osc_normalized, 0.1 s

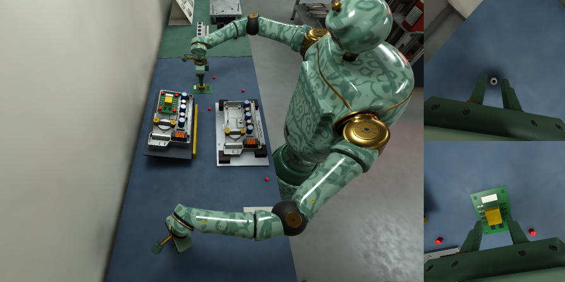R 573 -353 56, 0 0 -100, 1 -100 0, 47. L 648 471 29, 27 16 -95, 50 -87 -1, 29. Base. Camera 504 557 819, 1 -55 -84, -100 0 -1

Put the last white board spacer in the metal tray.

[0.000, 0.000, 0.000, 0.000, 0.000, 0.000, 0.14, -0.002, 0.003, -0.017, 0.000, 0.000, 0.000, 0.56, 0.000, 0.000, 0.000]
